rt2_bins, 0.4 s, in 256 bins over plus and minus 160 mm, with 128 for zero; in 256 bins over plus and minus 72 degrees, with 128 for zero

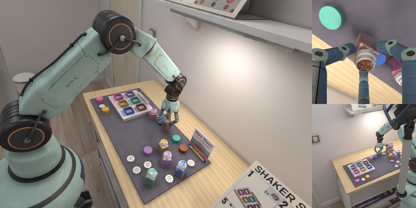R 550 -2 86, 0 0 -100, -23 97 0, 42, tips 0 -25 146, 27 15 146, -27 15 146. Base. Camera 89 -485 685, 49 64 -60, 84 -54 10

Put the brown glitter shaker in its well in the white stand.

0 118 176 178 128 128 121 207 128 128 128 128 128 128 128 128 128 128 128 128
